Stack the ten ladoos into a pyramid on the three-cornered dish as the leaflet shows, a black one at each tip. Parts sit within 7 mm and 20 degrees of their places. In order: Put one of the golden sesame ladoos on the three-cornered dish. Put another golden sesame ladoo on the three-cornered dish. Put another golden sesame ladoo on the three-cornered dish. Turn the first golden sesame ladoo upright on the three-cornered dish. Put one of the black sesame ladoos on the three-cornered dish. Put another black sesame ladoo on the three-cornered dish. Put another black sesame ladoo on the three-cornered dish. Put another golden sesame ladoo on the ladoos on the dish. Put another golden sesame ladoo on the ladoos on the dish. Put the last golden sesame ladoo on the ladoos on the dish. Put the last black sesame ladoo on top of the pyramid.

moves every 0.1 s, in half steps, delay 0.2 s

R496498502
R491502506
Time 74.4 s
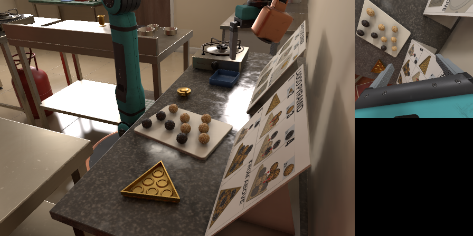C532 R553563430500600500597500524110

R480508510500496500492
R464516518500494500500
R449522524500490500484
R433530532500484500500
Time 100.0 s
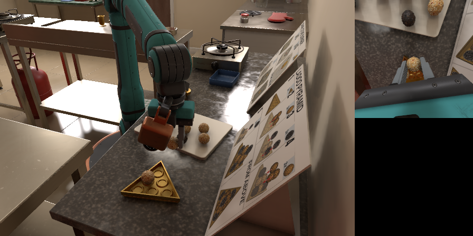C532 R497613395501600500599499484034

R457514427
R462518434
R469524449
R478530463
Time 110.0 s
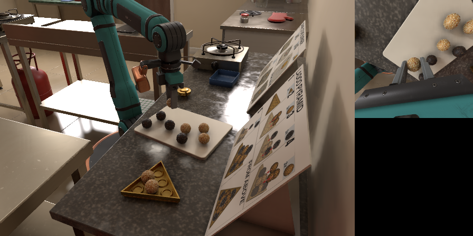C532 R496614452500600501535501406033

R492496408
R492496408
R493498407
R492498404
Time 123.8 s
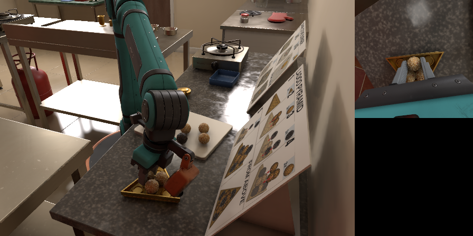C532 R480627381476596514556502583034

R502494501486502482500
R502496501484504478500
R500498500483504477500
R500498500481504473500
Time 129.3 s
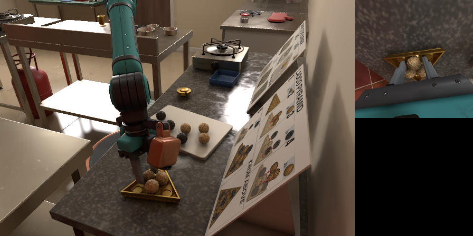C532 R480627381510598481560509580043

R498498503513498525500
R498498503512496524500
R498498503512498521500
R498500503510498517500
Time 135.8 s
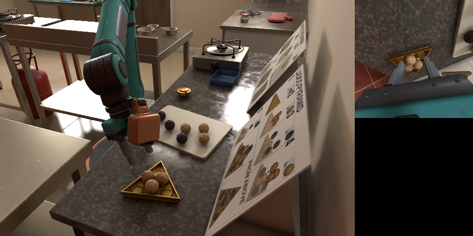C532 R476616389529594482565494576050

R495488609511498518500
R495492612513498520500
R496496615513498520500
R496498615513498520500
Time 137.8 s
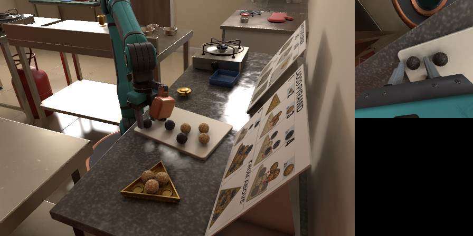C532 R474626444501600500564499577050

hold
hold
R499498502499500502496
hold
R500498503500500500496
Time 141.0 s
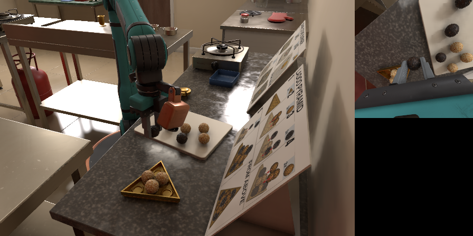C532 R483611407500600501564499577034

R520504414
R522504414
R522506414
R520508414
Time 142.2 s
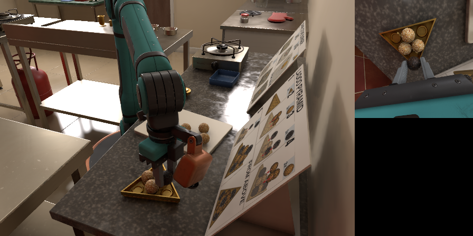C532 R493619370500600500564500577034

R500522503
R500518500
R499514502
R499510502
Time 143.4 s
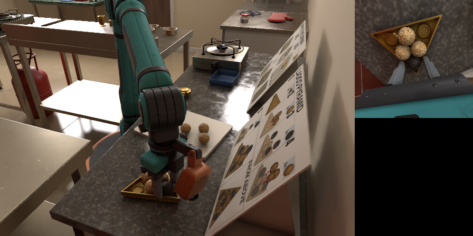C532 R493627370500600500564500577044

R500490503
R499480502
R500466500
R500458500
R498454499
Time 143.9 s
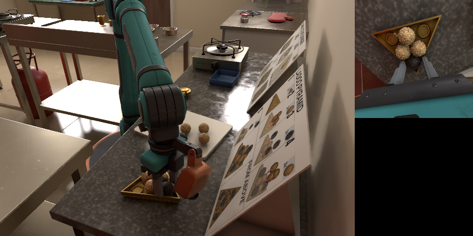C532 R493626370500600500564500577044

R497456500
R497470500
hold
hold
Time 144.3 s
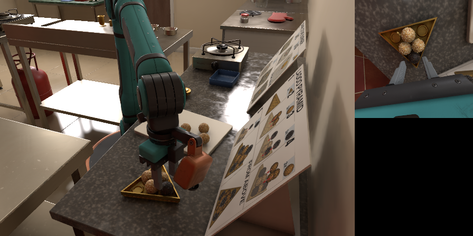C532 R493619370500600500564500577044

hold
R502490514500504500500
R505484529500510500506
R508480549498520499500
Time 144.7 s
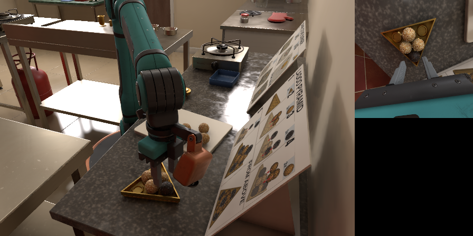C532 R493617370500600500564500577044

R510482563498528499500
R513486572500536500500
R515488576500540500500
R516490575500542500500
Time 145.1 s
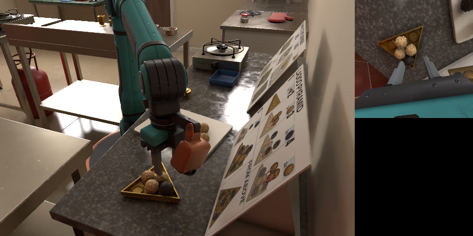C532 R494614378501600500573500568050

R514490574500544500500
R512494570500544500500
R512494567500544500500
R513498565501544498500
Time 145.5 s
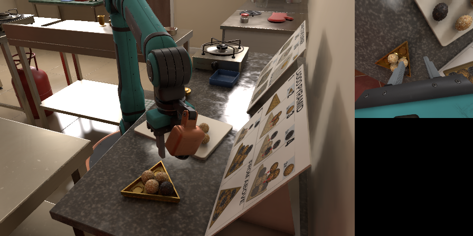C532 R497613391500600500588500547050

R513498565501544498500
R513500565501544498500
R514502568500542500500
R514506571500542500500
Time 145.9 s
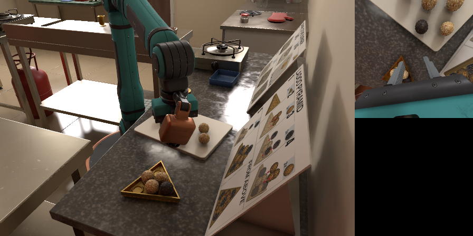C532 R500613402501600500597499522050

R514510574500542500500
R514518571500538500500
R513526565500532500500
R509532544500522500500
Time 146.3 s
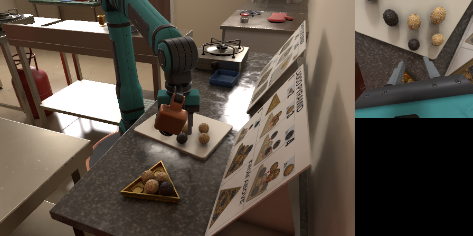C532 R502614414500600499600500497050

R505536526503514500500
R501534508
R499532504
R499526502
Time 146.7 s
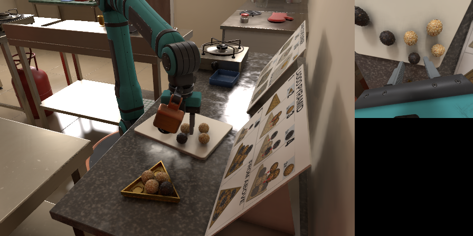C532 R504620421500600500599500483050

R500522503
R502516501
R502512501
hold
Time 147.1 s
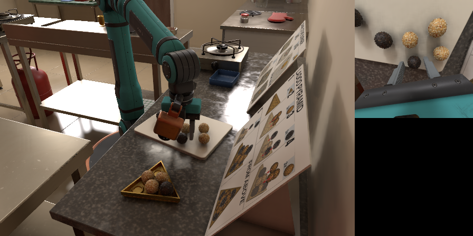C532 R504625421500600500599500483050

hold
hold
R499498502498500499496
hold
hold
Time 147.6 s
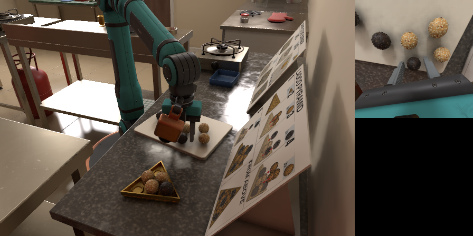C532 R504626421500600500599500483050

R499498502500500500496
hold
R499498502500500500496
hold
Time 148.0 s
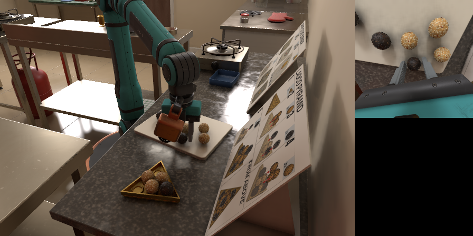C532 R504626421501600500599499483042

R499498502500500500496
hold
R499498502500500500496
hold
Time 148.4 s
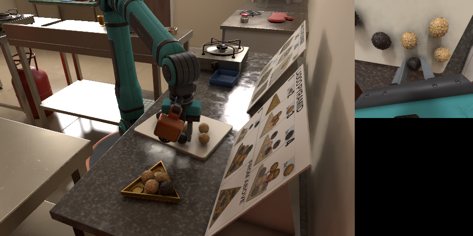C532 R504626421501600500599499483034

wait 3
R500488503
R499478502
R499464502
R497456498
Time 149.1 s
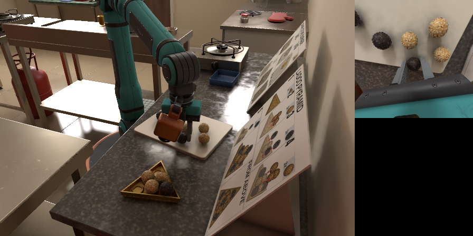C532 R504626421501600500599499483034

R490454480
R479458459
R469470439
R462480428
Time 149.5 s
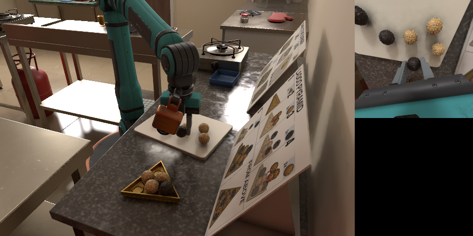C532 R503619419501600500599499483034

R458488423
R458492420
R456496419
R456498422
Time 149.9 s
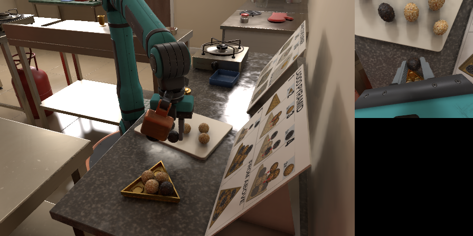C532 R497616407501600500599499483034

R457502427
R464508435
R473516452
R483526470
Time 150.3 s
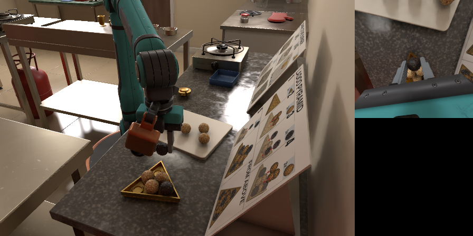C532 R490616393501600500599499483034

R490530487
R495530496
R500526500
R502522501
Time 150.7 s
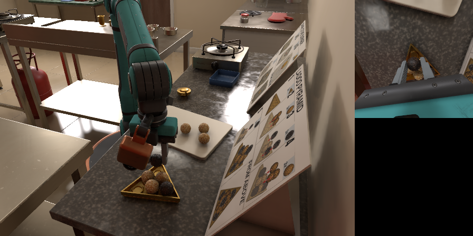C532 R487620388501600500599499483034

R500520500
R500516500
R500514500
R500510503
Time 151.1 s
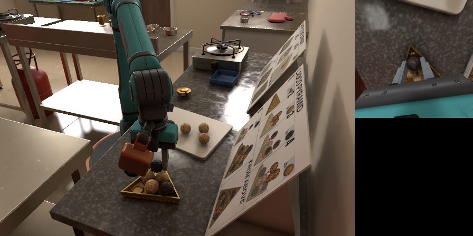C532 R487625387501600500599499483034

hold
hold
hold
R500498503
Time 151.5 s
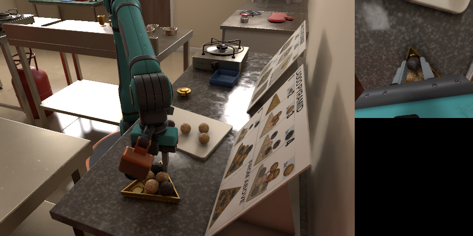C532 R487627387501600500599499483034

R502500504500500500514
R502500504500500500510
hold
hold
hold
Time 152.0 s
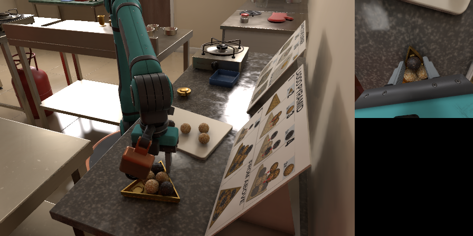C532 R487627388501600500599499483044

R499494502
R499488502
R499478502
R498472503
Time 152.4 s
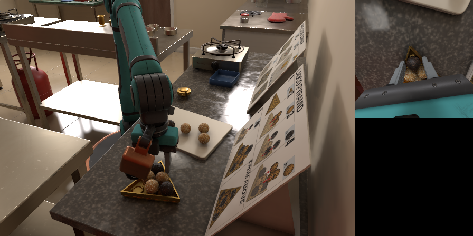C532 R487627388501600500599499483044

R499466504
R500464503
R502464501
R500466500
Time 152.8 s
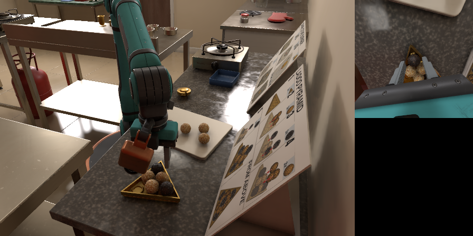C532 R487622388501600500599499483044

hold
R499488502
hold
hold
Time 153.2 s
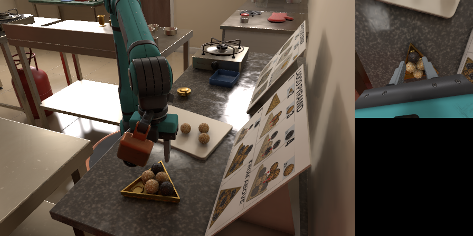C532 R487617388501600500599499483044

hold
R499492514500502500500
R498486529499508502500
R498482549499514502500
R497484563500520500506
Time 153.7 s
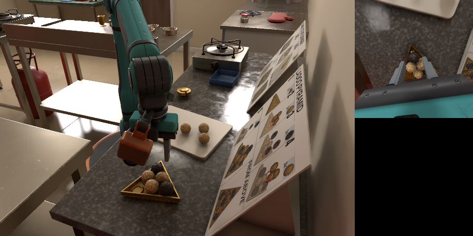C532 R487617389501600500598499482044

R498486576500528500500
R498488586500534500500
R498488592500538500500
R500486593500540500500
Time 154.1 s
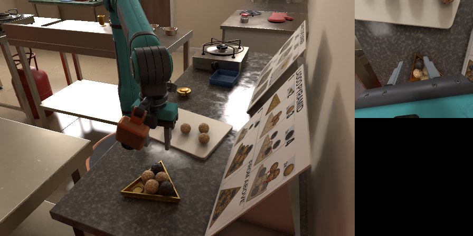C532 R487614400500600500595500469050

R499488587500542500500
R499492584500542500500
R498496582501542498500
R497498580501542498500
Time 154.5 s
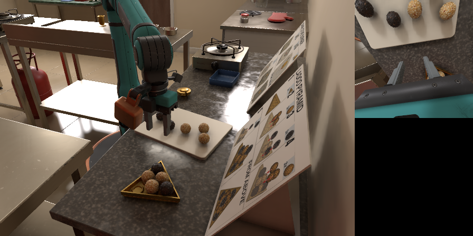C532 R487613415500600499585500447050

R497498580501544498500
R497500583500542500500
R498500586502542501500
R497502590502542501500
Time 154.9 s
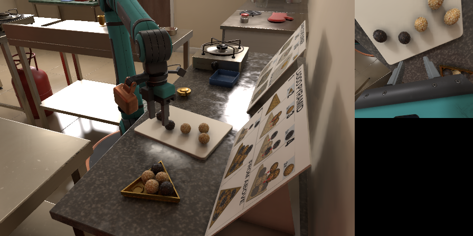C532 R487613429500600499568499427050

R498506592500540500500
R500512593500538500500
R501520581501530498500
R500526566501524498500
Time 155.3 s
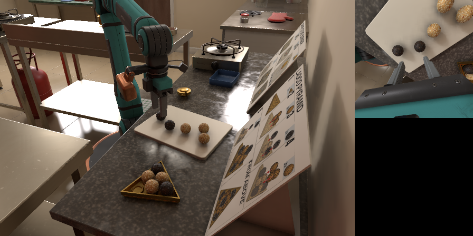C532 R486614444500600499548499412050

R501532541
R502536521502508501500
R501534508
R500532503
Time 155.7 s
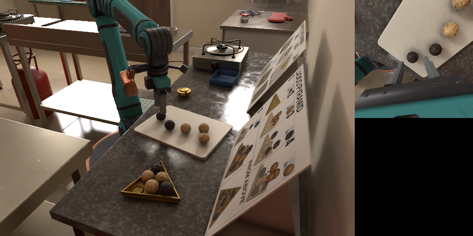C532 R486618454500600499536499407050

R500526503
R499522502
R500518500
R500512500
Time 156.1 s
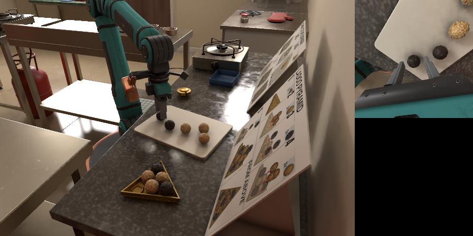C532 R487624455499600500535500406050

R502506501
R500502503
hold
hold
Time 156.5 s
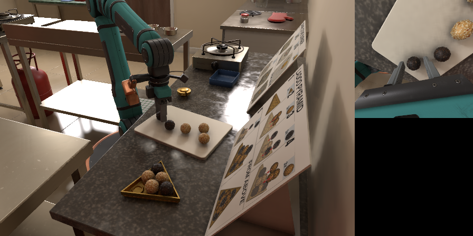C532 R487626455500600500535500406050

R500498500498500499496
hold
R500498500500500500496
hold
R500500500500500500496
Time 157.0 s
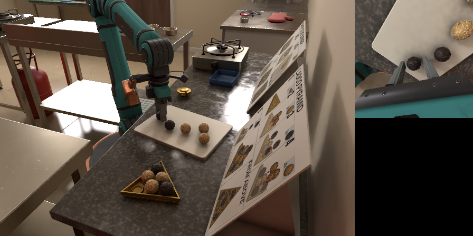C532 R487626455500600499535499406046

hold
R500498503500500500496
R500498503
R499498502500500500496
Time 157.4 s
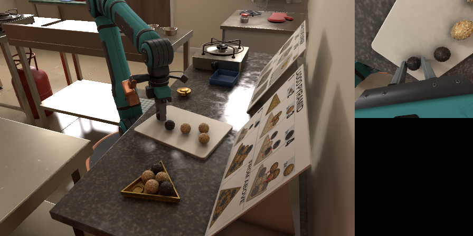C532 R487626455500600499535500406038

hold
hold
hold
R502490501
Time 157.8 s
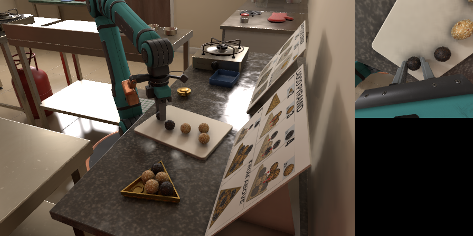C532 R487626455500600500535500406034

R502478501
R500462500
R500452497
R498448486
